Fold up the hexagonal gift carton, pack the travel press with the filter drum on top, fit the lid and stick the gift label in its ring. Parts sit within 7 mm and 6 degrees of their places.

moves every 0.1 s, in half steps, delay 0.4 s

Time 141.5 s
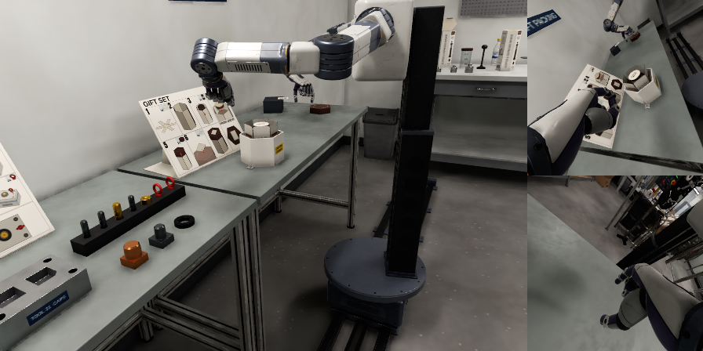C523 R548598723501600499591499458046t515505624i515589625m506544574r490541566l478538559e593524752 L468565533501599517494517402000t533422594i529391621m505460564r490462559l478463555e542525488

R541518595500486500500
R541518595500488500500
R541518597502488501500
R540518599503488499500
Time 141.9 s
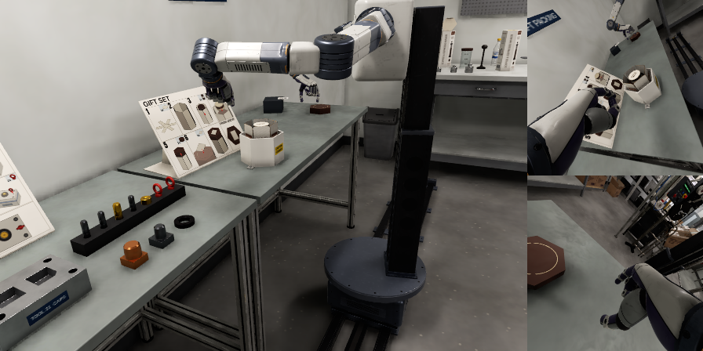C523 R557602744502600499594498466046t515505624i515589625m506544574r490541566l478538559e603522754 L468565533501599517494517402000t533422594i529391621m505460564r490462559l478463555e542525488

R538516594503488499500
R532514584502490501500
R527512567500490500500
R521510546500492500500
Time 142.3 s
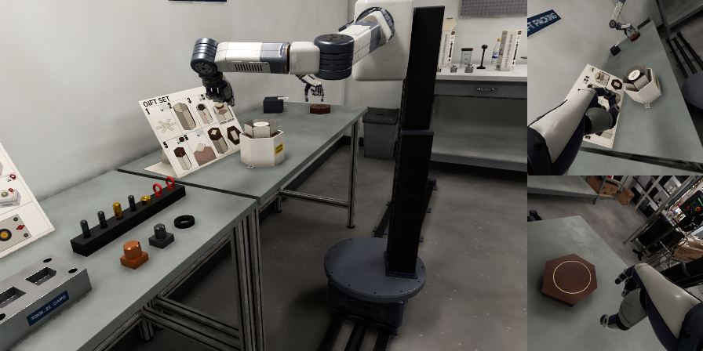C523 R566606765502600499597498475046t515505624i515589625m506544574r490541566l478538559e609522754 L468565533501599517494517402000t533422594i529391621m505460564r490462559l478463555e542525488

R510506522
hold
R500500500
hold
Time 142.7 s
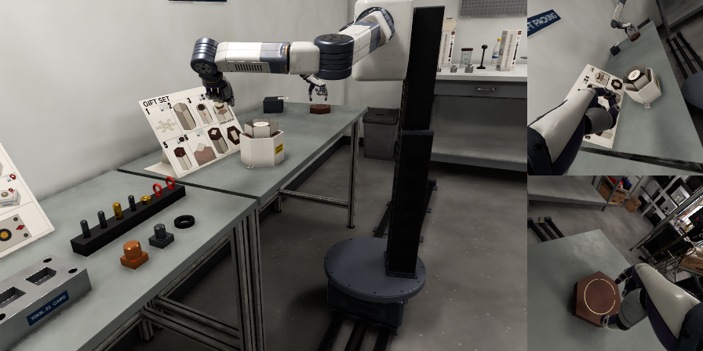C523 R573609781502600499598497482046t515505624i515589625m506544574r490541566l478538559e610522754 L468565533501599517494517402000t533422594i529391621m505460564r490462559l478463555e542525488

hold
Rt500495500i500507499m500501505r500499501
Rt500482498i502521494m499512524r500501515l501499504
Rt499469491i504533487m497546540r497525542l499507530
Rt498467486i506532485m498577531r497567545l494541546
Rt499475485i504519489m499576510r497586523l489579526
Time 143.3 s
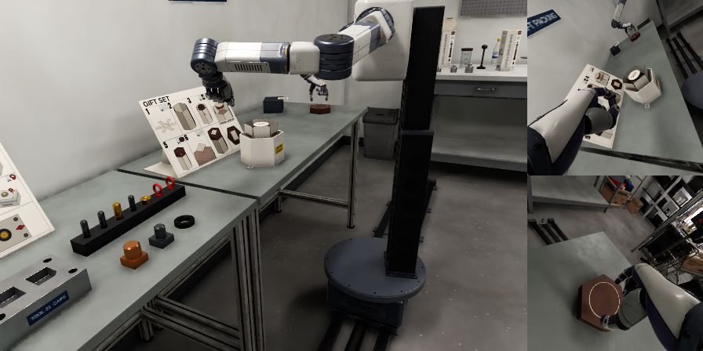C523 R574610783502600500599498483046t515505624i515589625m506544574r490541566l478538559e610522754 L468565533501599517494517402000t533422594i529391621m505460564r490462559l478463555e542525488

Rt500487489i503511492r500562501l489577499
Rt502494494r502527492l496550479
Rr501512493l501516487
R498502499t501500499i499500500m500499500r500505498e496494501
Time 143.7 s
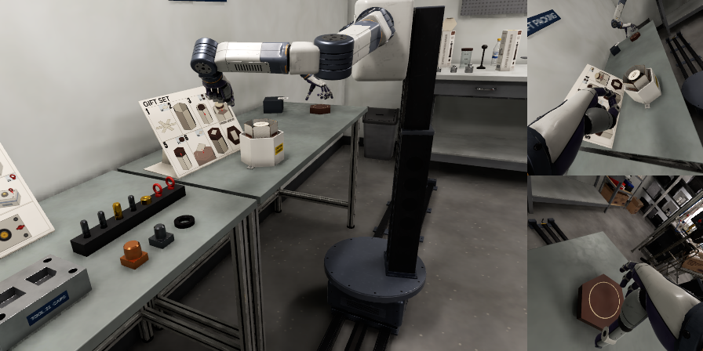C523 R574610783502600500599498483096t514473615i520623612m504599617r486579615l475556600e610522754 L468565533501599517494517402000t533422594i529391621m505460564r490462559l478463555e542525488

R500518500t500504502i500497502m500498501
R501532498501500503500t500503502i500497503m500497502
R503538499t500504503i500498502m500499501
R501536498t500508505i500496502m500498501
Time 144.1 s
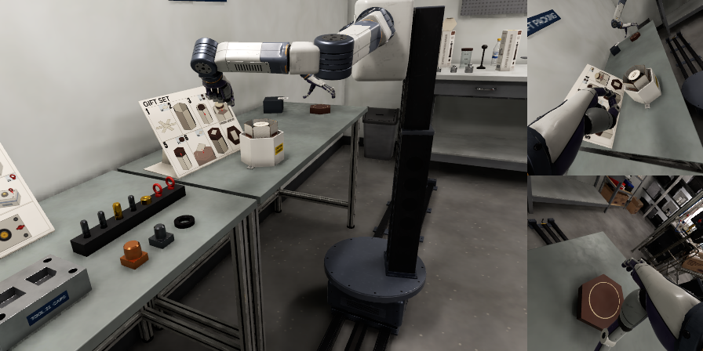C523 R574610783502600500599498483096t515464607i521630607m504630608r488627607l469623586e610522754 L468565533501599517494517402000t533422594i529391621m505460564r490462559l478463555e542525488

R498532499t499500500i500499500m500500501
R500530500t500503502i500497502m500498501
R500528500t500497499i500502500m500501500
R500526500t500502502i500499501m500499500
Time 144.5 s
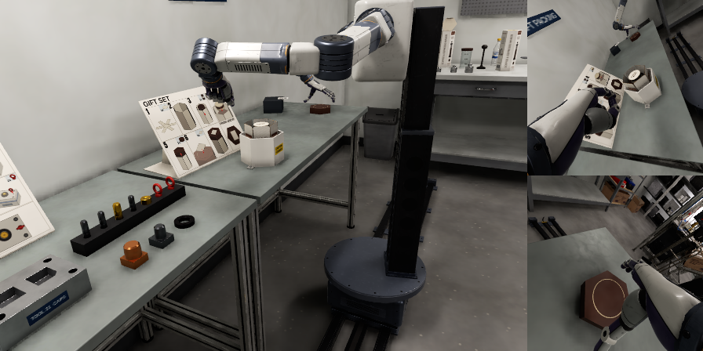C523 R574616783501600500599499483096t515467609i521627609m504628610r487628607l470622586e608524754 L468565533501599517494517402000t533422594i529391621m505460564r490462559l478463555e542525488

R500516500t500496498i500502499m500501500
Rt500497498
hold
hold
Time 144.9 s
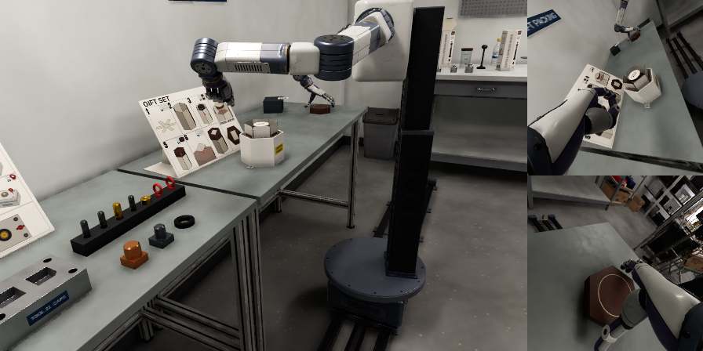C523 R574623783501600500599499483096t515470611i521626610m504627611r487628607l470622586e605527753 L468565533501599517494517402000t533422594i529391621m505460564r490462559l478463555e542525488

Rt494505505i501497503m500497504
Rt495512509i502495504m500495504
Rt494512508i502492504m499493503
Rt493513506i501492504m499492503
Rt493522508i500492504m500492503
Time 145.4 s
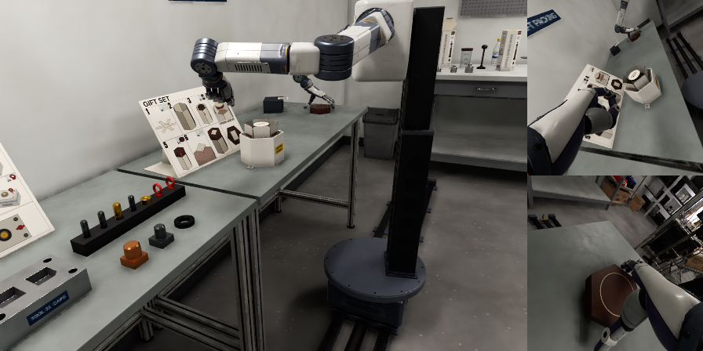C523 R574624783501600500599499483096t515467609i521627610m504628611r487628607l470622586e604528753 L468565533501599517494517402000t533422594i529391621m505460564r490462559l478463555e542525488

Rt495522507i500492504m500494503
Rt496522506m500493503
Rt493523504i500492503m500492502
Rt492524503
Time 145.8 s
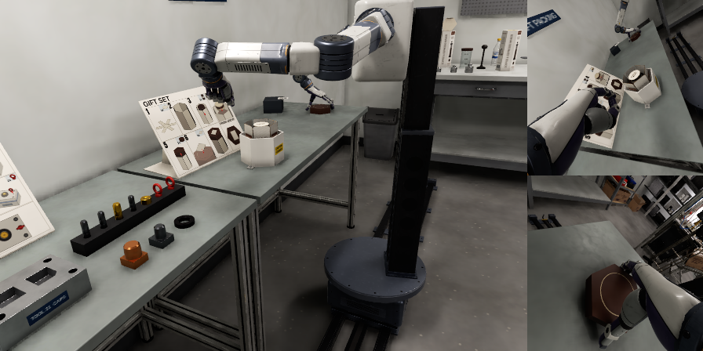C523 R574624783501600500599499483096t506480618i523619614m503620615r487628607l470622586e604528753 L468565533501599517494517402000t533422594i529391621m505460564r490462559l478463555e542525488

Rt495523503
Rt502522504i499492503
hold
R498498499
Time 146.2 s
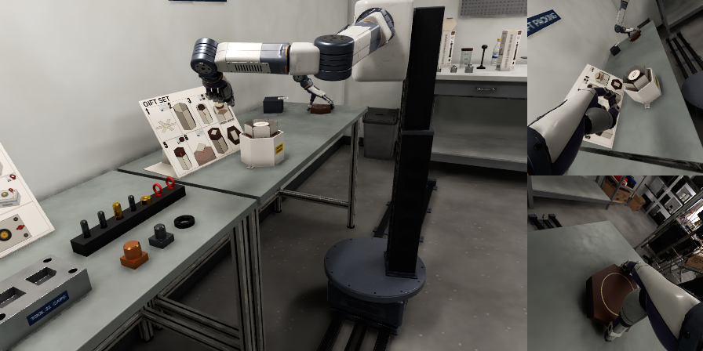C523 R574624783501600500599499483096t498489621i524619615m504620616r487628607l470622586e604527753 L468565533501599517494517402000t533422594i529391621m505460564r490462559l478463555e542525488

R495480494500502500500
R493462483500506500500
R482458457501510503500
R470464428501514503500
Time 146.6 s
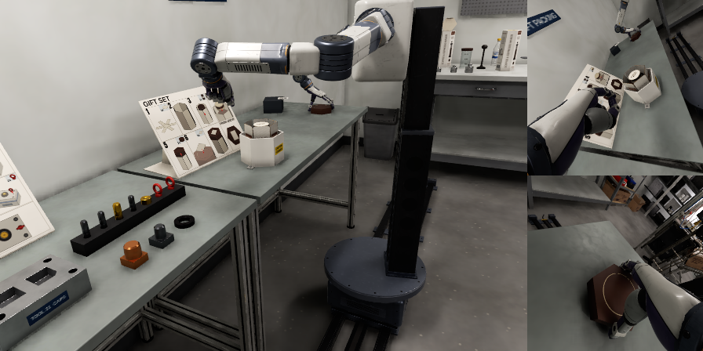C523 R574624783501600500599499483096t495493620i524619614m504621616r487628607l470622586e604528753 L468565533501599517494517402000t533422594i529391621m505460564r490462559l478463555e542525488

R463470411502516501500
R459474405502518501500
R461476406501520503500
R461476404501520503500
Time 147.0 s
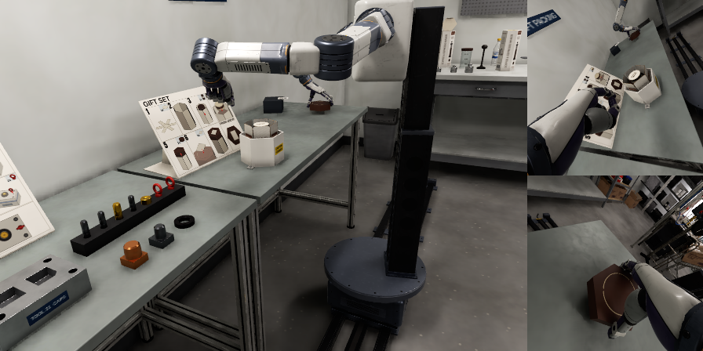C523 R571617776500600501598500478096t496493620i524620614m504621615r487628607l470622586e607525754 L468565533501599517494517402000t533422594i529391621m505460564r490462559l478463555e542525488

R464478403501520503500
R461478404501520503500e480496498
R458478407501520503500
R456476406499520502500
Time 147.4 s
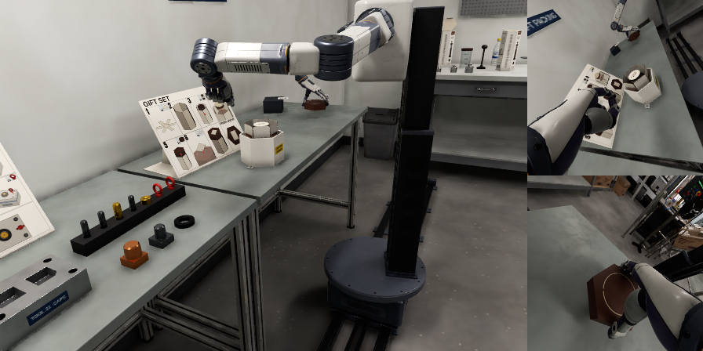C523 R563611756500600503593501464096t496493620i524620614m504621615r487628607l470622586e608523754 L468565533501599517494517402000t533422594i529391621m505460564r490462559l478463555e542525488

R459476405499520502500
R459474403501520503500
R462476406501520503500
R461478406501520503500
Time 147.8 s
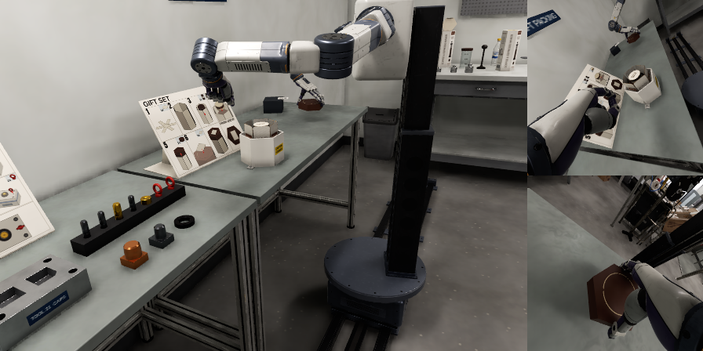C523 R554606736499600505587504451096t496493620i524620614m504621615r487628607l470622586e603523754 L468565533501599517494517402000t533422594i529391621m505460564r490462559l478463555e542524488

R461476406501520503500e451502489
R461474404501520503500
R461476404501520503500
R463478404501518503500
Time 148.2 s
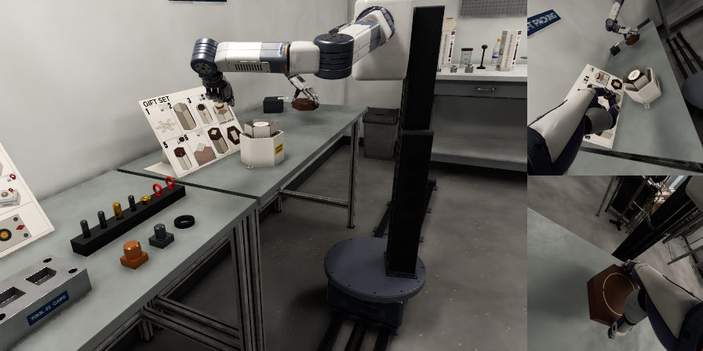C523 R545601715498600507579506439096t496493620i524620614m504621615r487628607l470622586e596525752 L468565533501599517494517402000t533422594i529391621m505460564r490462559l478463555e542524488

R462480406501518503500
R461478406501520503500
R461478406501520503500
R460478408501520503500
